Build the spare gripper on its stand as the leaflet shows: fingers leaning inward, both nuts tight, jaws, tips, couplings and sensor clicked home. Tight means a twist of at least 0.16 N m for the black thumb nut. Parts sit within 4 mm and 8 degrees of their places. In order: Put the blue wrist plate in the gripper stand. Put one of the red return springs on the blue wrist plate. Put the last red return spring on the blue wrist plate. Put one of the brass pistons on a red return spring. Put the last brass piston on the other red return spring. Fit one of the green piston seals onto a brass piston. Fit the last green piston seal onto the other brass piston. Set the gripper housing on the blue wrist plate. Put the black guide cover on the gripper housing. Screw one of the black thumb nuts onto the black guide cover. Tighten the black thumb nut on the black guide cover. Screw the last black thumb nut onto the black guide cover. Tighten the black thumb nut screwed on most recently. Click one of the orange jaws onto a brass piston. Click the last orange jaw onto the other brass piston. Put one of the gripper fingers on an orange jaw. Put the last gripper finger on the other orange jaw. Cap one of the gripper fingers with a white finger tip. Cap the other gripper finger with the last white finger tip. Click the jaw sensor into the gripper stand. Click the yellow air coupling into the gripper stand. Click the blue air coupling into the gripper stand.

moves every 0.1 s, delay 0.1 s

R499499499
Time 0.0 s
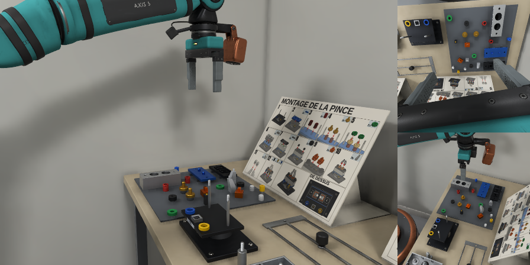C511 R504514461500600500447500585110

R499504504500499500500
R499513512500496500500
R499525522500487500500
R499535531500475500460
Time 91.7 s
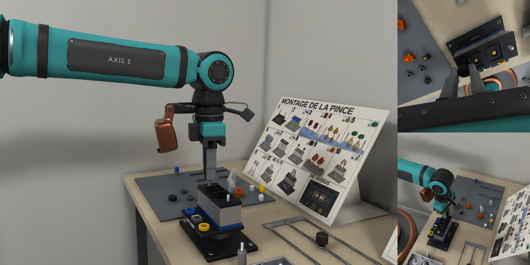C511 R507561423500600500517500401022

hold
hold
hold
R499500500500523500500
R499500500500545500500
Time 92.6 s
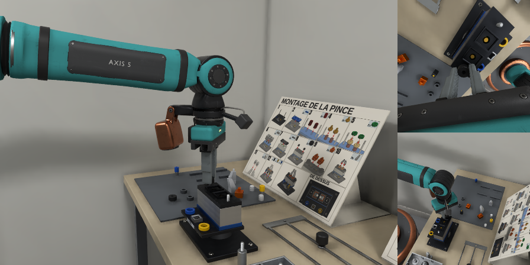C511 R507562423500600500467500406021

R499500500500568500500
R499500500500568500500
R499500500500568500500
R499500500500569500500
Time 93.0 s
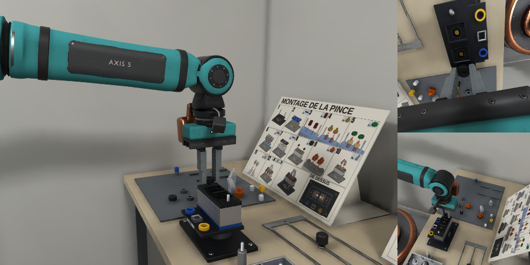C511 R507563423500600500405500468021

R499500500500569500500
R499500500500568500500
R499500500500568500500
R499500500500568500500
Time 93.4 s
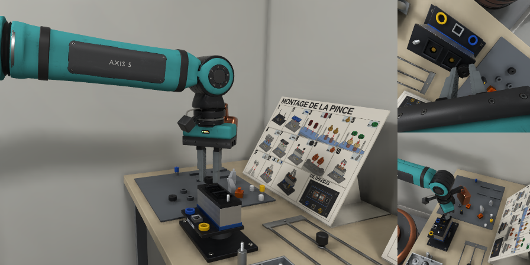C511 R507563423500600500412500547021

R499500500500568500500
R499500499500568500500
R499500499500569499500
R499500499500569499500
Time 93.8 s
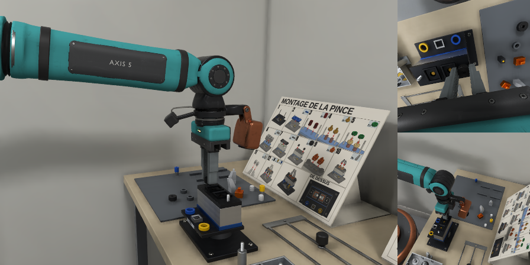C511 R507563423500600500472500596021

R499500499500568500500
R499500499500568500500
R499500499500568500500
R499500499500569500500
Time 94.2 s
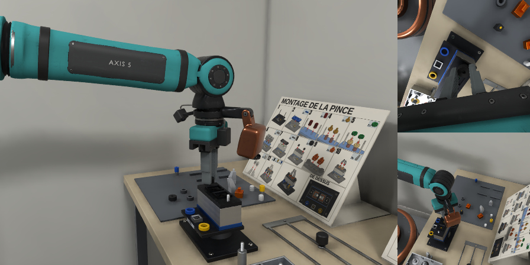C511 R507563423500600500551500586021

R499500500500568500500
R499500500500568500500
R499500500500568500500
R499500500500569500500
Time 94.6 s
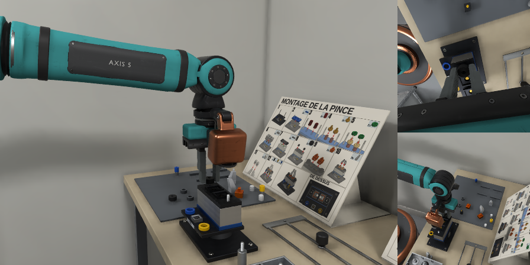C511 R507563423500600500597500523021

R499500500500569500500
R499500500500568500500
R499500500500558500500
R499500500500537500500
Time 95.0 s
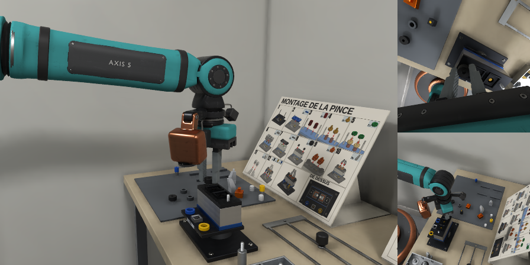C511 R507563423500600500588500453021

hold
hold
hold
hold
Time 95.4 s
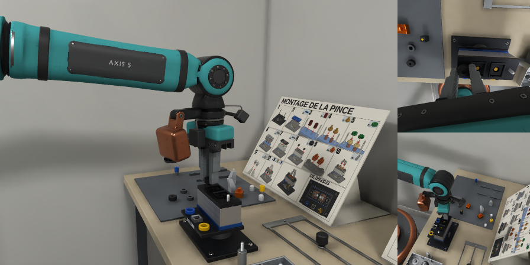C511 R507563423500600500562500421021

R499500499500500500514
R499500500500500500509
hold
R499498500
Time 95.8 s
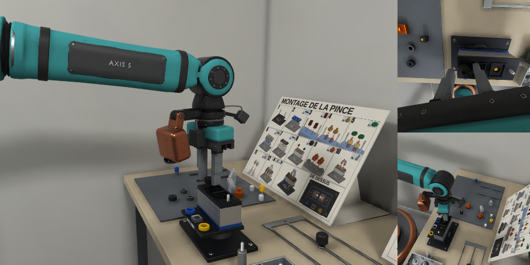C511 R507563423500600500562500421030

R499498499500498500500
R499498499500480500500
R499499499500458500500
R499499500500441500500
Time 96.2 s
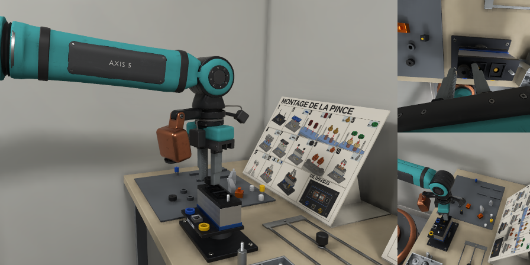C511 R507563423500600500566500425030

R499499500500434500500
R499499500500432500500
R499499499500432499500
R499499499500432499500
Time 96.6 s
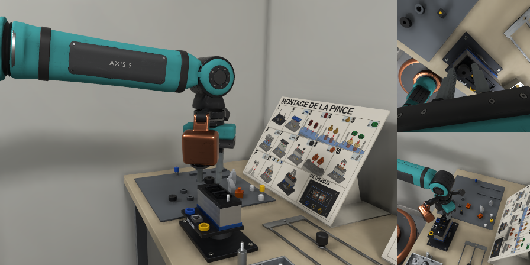C511 R507563423499600500599501489030

R499498500500432499500
R499498500500432500500
R500499500500432500500
R500499500500432500500
